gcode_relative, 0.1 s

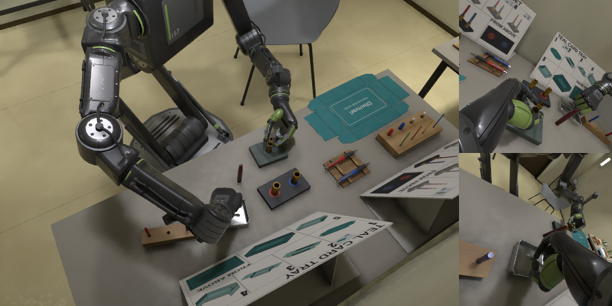R 504 -336 771, 15 9 -98, -51 86 0, 0, tips 18 36 106, 19 54 108, 7 45 64, -10 42 58, -22 41 52. L 483 -78 808, 1 -95 -31, -100 0 0, 7, tips 15 -31 124, 15 -62 126, 6 -44 74, -10 -40 66, -21 -39 59. Base. Camera 714 -633 1640, -31 45 -84, 80 60 3

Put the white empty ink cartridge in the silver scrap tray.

T1 G91 G1 X0.6 Y1.5 Z-3.8 A0.0 B0.0 C0.6 S0.4
T2 G91 G1 X0.0 Y0.0 Z0.0 A0.0 B0.0 C0.0 S6.8
